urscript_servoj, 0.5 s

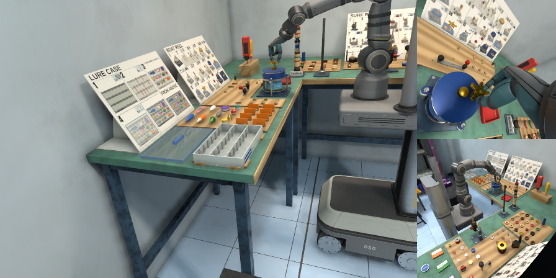R joints -16 -6 -5 114 -32 47 55, 465 21 947, 0 0 -100, 89 -46 0, 9, tips 13 24 104, 13 53 106, 6 37 53. Torso joints 411. Base. Camera 166 1420 1223, 41 -81 -42, -91 -40 -11
servoj([-0.2861, -0.1112, -0.0920, 1.9858, -0.5543, 0.8146, 0.9647])
rq_move(228)
set_thumb([0.013, 0.024, 0.104])
set_index([0.013, 0.053, 0.106])
set_middle([0.006, 0.037, 0.053])
set_torso([0.411])
set_base([0.000, 0.000, 0.0000])

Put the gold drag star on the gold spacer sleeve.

servoj([-0.2838, -0.1083, -0.0905, 2.0066, -0.5652, 0.7947, 0.9811])
rq_move(254)
set_thumb([0.013, 0.038, 0.100])
set_index([0.015, 0.040, 0.101])
